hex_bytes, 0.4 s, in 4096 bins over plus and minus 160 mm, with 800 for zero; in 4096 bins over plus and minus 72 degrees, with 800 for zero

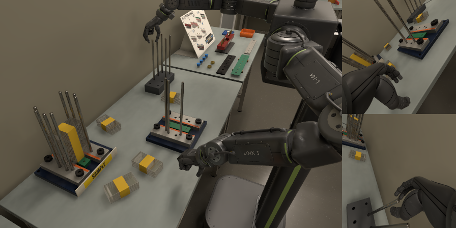R -91 420 1164, 1 100 0, -99 1 -16, 25, tips 13 21 104, 20 58 106, 5 59 105, -8 34 55, -18 32 50. L 72 617 499, 0 100 0, 76 0 -65, 43, tips 13 -11 104, 20 -67 105, 5 -67 105, -8 -34 55, -18 -33 50. Base. Camera 691, 0 61 79, 100 -1 0

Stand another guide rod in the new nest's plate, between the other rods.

7F77FF845800800800AFD800800800800800800800800800800800800800800800800800800800800800794800800800800800800800800800800800800800800800800800800
